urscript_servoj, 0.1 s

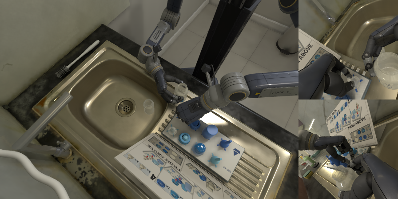R joints 20 13 -37 84 81 -60 2, 439 78 212, -36 90 -26, 93 38 0, 47, tips 15 12 124, 21 73 126, 4 76 125, -13 79 121, -28 74 109. L joints 53 78 -100 99 65 -46 25, 510 138 205, -4 -5 -100, -86 50 0, 0, tips 15 -36 124, 16 -57 125, 7 -45 63, -10 -43 56, -22 -42 51. Torso joints 629. Base. Camera 748 197 835, -28 -30 -91, -66 75 -4
servoj([0.3570, 0.2190, -0.6374, 1.4608, 1.4204, -1.0451, 0.0377]) # right
rq_move(130) # right
set_thumb([0.015, 0.012, 0.124]) # right
set_index([0.021, 0.073, 0.126]) # right
set_middle([0.004, 0.076, 0.125]) # right
set_ring([-0.013, 0.079, 0.121]) # right
set_little([-0.028, 0.074, 0.109]) # right
servoj([0.9172, 1.3610, -1.7519, 1.7341, 1.1302, -0.8091, 0.4405]) # left
rq_move(255) # left
set_thumb([0.015, -0.036, 0.124]) # left
set_index([0.016, -0.057, 0.125]) # left
set_middle([0.007, -0.045, 0.063]) # left
set_ring([-0.010, -0.043, 0.056]) # left
set_little([-0.022, -0.042, 0.051]) # left
set_torso([0.629])
set_base([0.000, 0.000, 0.0000])

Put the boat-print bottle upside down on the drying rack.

servoj([0.3572, 0.2183, -0.6375, 1.4618, 1.4194, -1.0454, 0.0398]) # right
rq_move(169) # right
set_thumb([0.015, 0.036, 0.120]) # right
set_index([0.020, 0.059, 0.122]) # right
set_middle([0.004, 0.068, 0.123]) # right
set_ring([-0.013, 0.077, 0.121]) # right
set_little([-0.027, 0.073, 0.109]) # right
servoj([0.9209, 1.3615, -1.7522, 1.7376, 1.1303, -0.8097, 0.4401]) # left
rq_move(251) # left
set_thumb([0.015, -0.034, 0.124]) # left
set_index([0.016, -0.058, 0.125]) # left
set_middle([0.007, -0.045, 0.062]) # left
set_base([0.000, 0.000, -0.0001])
